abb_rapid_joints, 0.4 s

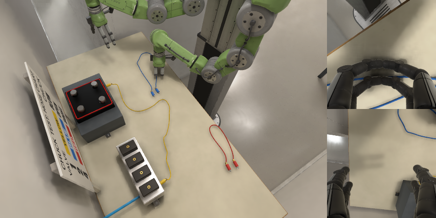R joints 36 -31 95 53 108 161 -18, 377 -416 186, 0 0 -100, 0 100 0, 126, tips 18 -74 147, 18 74 147, -18 74 147, -18 -74 147. L joints -71 -4 21 90 128 137 67, 205 -158 0, 0 1 -100, 67 74 1, 0, tips 18 8 130, 18 -4 130, -18 -4 131, -18 6 131. Torso joints 779. Base. Camera 700 440 895, -34 -38 -86, -76 65 1
T_ROB_R: MoveAbsJ [36.3,-31.0,95.2,53.3,108.3,161.2,-18.0], vmax, fine, tool0;
T_ROB_R: g_MoveTo 126.1;
T_ROB_R: Set_thumb [18.4,-73.8,146.7];
T_ROB_R: Set_index [18.4,73.6,146.7];
T_ROB_R: Set_middle [-18.4,73.6,146.7];
T_ROB_R: Set_ring [-18.4,-73.6,146.7];
T_ROB_L: MoveAbsJ [-70.9,-3.7,20.9,89.7,128.2,136.5,67.1], vmax, fine, tool0;
T_ROB_L: g_MoveTo 0.0;
T_ROB_L: Set_thumb [18.2,7.8,130.3];
T_ROB_L: Set_index [18.4,-3.9,130.3];
T_ROB_L: Set_middle [-18.4,-4.3,130.6];
T_ROB_L: Set_ring [-18.4,5.8,130.5];
Set_torso [779.0];
Set_base [0.0,0.0,0.0];

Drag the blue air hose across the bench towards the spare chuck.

T_ROB_L: MoveAbsJ [-71.5,-3.2,20.8,89.2,128.3,136.4,67.2], vmax, fine, tool0;
T_ROB_L: Set_thumb [18.2,4.3,128.3];
T_ROB_L: Set_index [18.4,1.2,127.4];
T_ROB_L: Set_middle [-18.4,1.6,127.6];
T_ROB_L: Set_ring [-18.4,-1.4,127.6];
Set_base [0.0,-0.1,0.0];
